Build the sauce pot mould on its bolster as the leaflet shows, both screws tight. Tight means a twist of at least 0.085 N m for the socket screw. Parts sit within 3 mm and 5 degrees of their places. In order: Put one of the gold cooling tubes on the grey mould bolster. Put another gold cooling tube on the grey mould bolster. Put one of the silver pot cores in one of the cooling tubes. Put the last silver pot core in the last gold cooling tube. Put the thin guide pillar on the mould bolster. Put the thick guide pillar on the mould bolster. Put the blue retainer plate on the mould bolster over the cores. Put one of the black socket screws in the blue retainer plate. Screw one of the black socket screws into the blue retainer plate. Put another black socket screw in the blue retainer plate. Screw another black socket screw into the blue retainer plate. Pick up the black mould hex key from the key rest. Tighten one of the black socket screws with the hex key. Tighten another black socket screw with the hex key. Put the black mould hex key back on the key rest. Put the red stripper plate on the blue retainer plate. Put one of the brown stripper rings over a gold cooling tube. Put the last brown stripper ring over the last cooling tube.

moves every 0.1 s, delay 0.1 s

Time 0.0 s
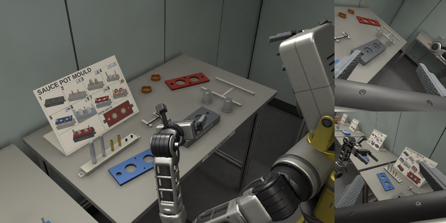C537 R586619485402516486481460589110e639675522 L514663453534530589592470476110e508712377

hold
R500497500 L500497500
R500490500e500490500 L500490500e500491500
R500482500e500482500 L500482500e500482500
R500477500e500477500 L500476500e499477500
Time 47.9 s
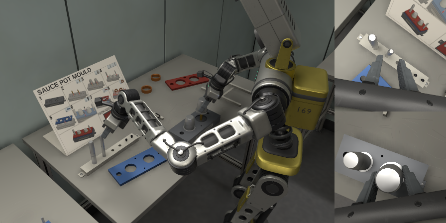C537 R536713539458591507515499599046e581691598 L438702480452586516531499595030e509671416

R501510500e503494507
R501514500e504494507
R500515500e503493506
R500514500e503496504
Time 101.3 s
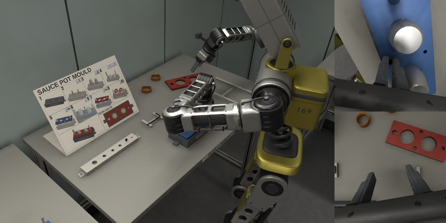C537 R533695598460588525554500584060e616657620 L536725525500600500478500598009e505667460

L500500499500560500500
L500500499500560500500
L500500499500560500500
L500500499500560500500
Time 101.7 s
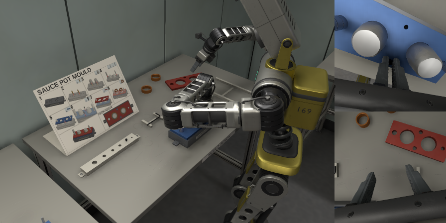C537 R533695598460588525554500584060e616657620 L536725525500600500562500579009e504663460

L500500499500560500500
L500500499500560500500
L500500499500560500500
L500500499500559500500
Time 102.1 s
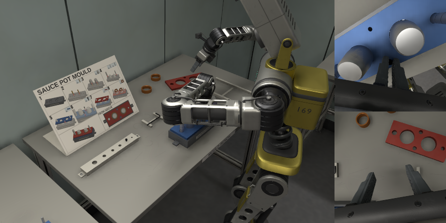C537 R533695598460588525554500584060e616657620 L536725525501600500600499501009e504660461

L499500499500559500500
L499500499500560500500e499488502
L499500499500560501500
L499500499500560501500
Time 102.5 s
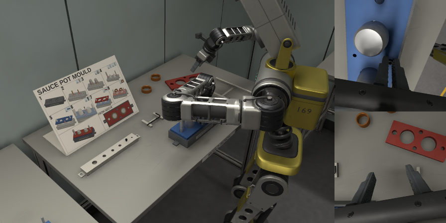C537 R533695598460588525554500584060e616657620 L537725525501600500564499423009e504656462

L499500499500560500500
L499500499500560500500
L499500499500559500500
L499500499500559500500
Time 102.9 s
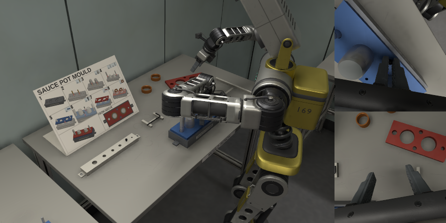C537 R533695598460588525554500584060e616657620 L537725525501600500480500402009e504653463

L499500500500560500500
L499500500501560501500
L499500500501560501500
L499500500500556500510
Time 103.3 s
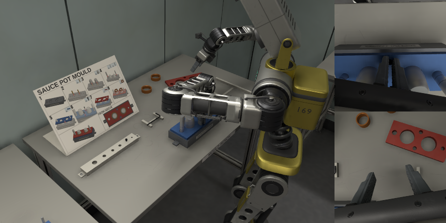C537 R533695598460588525554500584060e616657620 L537725525500600500412500453009e504651463

L499500500500535500505
L500500500500513500500
hold
L500500500500496500500
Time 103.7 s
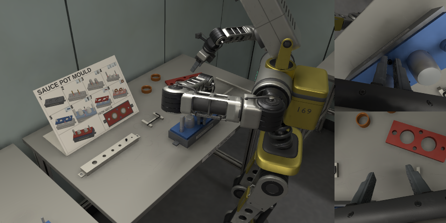C537 R533695598460588525554500584060e616657620 L536725525501600500400501505014e503650463

L500500500500475500500
L500500500500453500500
L500500500500442500500
L500500500499440500500
